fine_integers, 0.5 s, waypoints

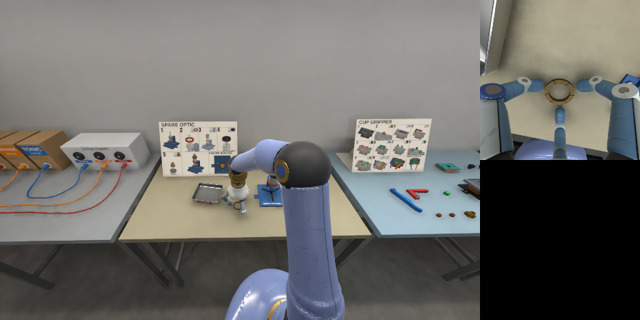R 479 145 855, 0 0 -100, -19 -98 0, 56, tips 0 -36 137, 31 18 137, -31 18 137. Base. Camera 25 149 1492, 78 -2 -63, -3 -100 0
47870,14494,85519,-31248,2919,-5,5576,0,-3612,13724,3081,1804,13721,-3103,1789,13725,0,0,0

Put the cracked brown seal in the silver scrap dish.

48016,14767,84791,-31264,2921,-5,3197,0,-2404,13218,1986,1145,13220,-2011,1144,13234,3,0,-1
